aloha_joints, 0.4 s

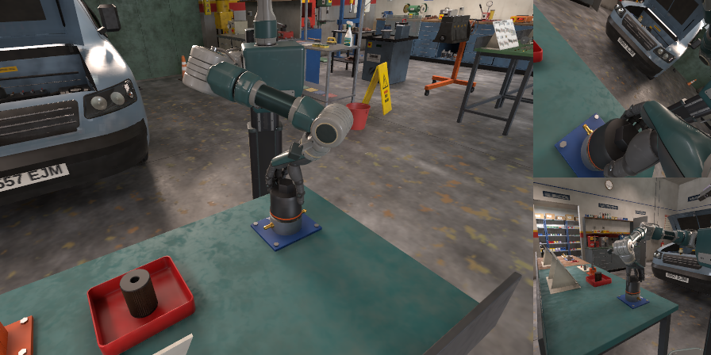R joints 102 5 -114 67 -61 110 14, 519 -12 113, 0 -1 -100, -73 -69 0, 73, tips 14 3 126, 21 91 126, 3 91 125, -13 88 122, -28 89 109. Torso joints 681. Base. Camera 1160 -119 531, -86 8 -50, 11 99 -3
[1.775, 0.085, -1.994, 1.174, -1.072, 1.920, 0.244, 0.76, 0.014, 0.003, 0.126, 0.021, 0.091, 0.126, 0.003, 0.091, 0.125, -0.013, 0.088, 0.122, -0.028, 0.089, 0.109, 0.681, 0.000, 0.000, 0.000]

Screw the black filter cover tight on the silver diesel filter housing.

[1.777, 0.082, -1.995, 1.177, -1.082, 1.921, 0.218, 0.64, 0.014, 0.002, 0.126, 0.021, 0.092, 0.126, 0.003, 0.092, 0.125, -0.013, 0.088, 0.122, -0.028, 0.089, 0.109, 0.681, 0.000, 0.000, 0.000]
